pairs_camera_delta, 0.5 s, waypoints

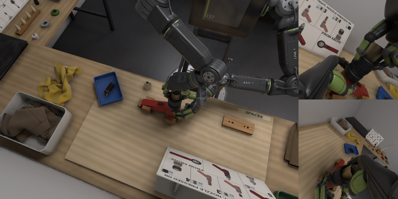R 107 -16 834, 4 42 91, -96 -22 15, 46, tips 15 15 124, 24 78 125, 7 75 125, -10 43 56, -22 42 51. L 116 25 905, -92 10 37, 7 -91 42, 53, tips 16 -14 125, 24 -81 126, 6 -82 125, -10 -43 56, -22 -42 51. Camera 962, -4 -42 -91

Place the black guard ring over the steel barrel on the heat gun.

R: position x=+5 y=+3 z=+1 rotation rx=+2.4 ry=+25.0 rz=+54.3 grip=-15 thumb thumb_x=+4 thumb_y=+35 thumb_z=-10 index index_x=-2 index_y=-19 index_z=-4 middle middle_x=-1 middle_y=-17 middle_z=-5 ring ring_x=+0 ring_y=+0 ring_z=+0 little little_x=+0 little_y=+0 little_z=+0 | L: position x=+0 y=+0 z=+0 rotation rx=-0.1 ry=-0.1 rz=+0.0 grip=-15 thumb thumb_x=+0 thumb_y=-20 thumb_z=-3 index index_x=+0 index_y=+10 index_z=-1 middle middle_x=+0 middle_y=+10 middle_z=-1 ring ring_x=+0 ring_y=+0 ring_z=+0 little little_x=+1 little_y=+0 little_z=+1
